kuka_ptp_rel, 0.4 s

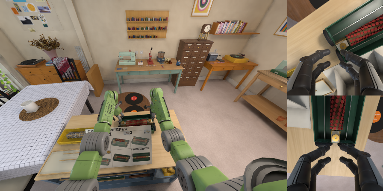R joints -5 32 22 54 128 137 128, 629 -145 1024, 0 0 -100, 100 10 1, 24, tips 19 -20 147, 18 20 146, -18 20 147, -18 -20 147. L joints -3 23 52 24 138 121 -159, 627 165 1023, 0 0 -100, -52 -85 0, 25, tips 18 21 147, 18 -20 146, -18 -20 147, -18 20 147. Torso joints 847. Base. Camera 120 -8 1703, 75 -7 -65, -9 -100 0

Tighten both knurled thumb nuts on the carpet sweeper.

R: PTP_REL {A1 6.93, A2 -1.70, A3 7.15, A4 -2.40, A5 -3.87, A6 5.68, A7 -21.87}
R: GRIP(33.5)
R: SET_thumb({thumb_x 0.0, thumb_y -6.6, thumb_z 0.1})
R: SET_index({index_x 0.0, index_y 5.9, index_z 0.1})
R: SET_middle({middle_x 0.0, middle_y 4.9, middle_z 0.0})
R: SET_ring({ring_x 0.0, ring_y -5.7, ring_z 0.1})
L: PTP_REL {A1 6.84, A2 0.82, A3 3.02, A4 -0.90, A5 -2.78, A6 4.92, A7 1.16}
L: GRIP(34.4)
L: SET_thumb({thumb_x 0.0, thumb_y 6.5, thumb_z 0.0})
L: SET_index({index_x 0.0, index_y -4.9, index_z 0.1})
L: SET_middle({middle_x 0.0, middle_y -4.9, middle_z 0.0})
L: SET_ring({ring_x 0.0, ring_y 5.4, ring_z 0.1})
